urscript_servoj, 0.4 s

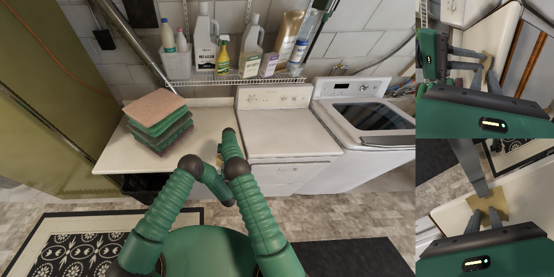R joints -26 75 -33 51 -144 -61 2, 636 -93 16, 0 0 -100, 8 100 0, 24. L joints -18 76 30 102 -143 79 63, 573 -79 26, 91 6 -41, -41 -2 -91, 16. Torso joints 741. Base. Head 4 49. Camera 112 -23 838, 65 6 -76, 7 -100 -2
servoj([-0.4528, 1.3175, -0.5785, 0.8948, -2.5127, -1.0693, 0.0374]) # right
rq_move(199) # right
servoj([-0.3205, 1.3182, 0.5312, 1.7833, -2.4879, 1.3776, 1.0956]) # left
rq_move(219) # left
set_torso([0.741])
set_base([0.000, 0.000, 0.0000])
set_head([0.0697, 0.8567])

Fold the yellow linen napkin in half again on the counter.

servoj([-0.4515, 1.3179, -0.5788, 0.8907, -2.5131, -1.0719, 0.0384]) # right
servoj([-0.4263, 1.4353, 0.4900, 1.7976, -2.5326, 1.6381, 1.2236]) # left
set_torso([0.739])
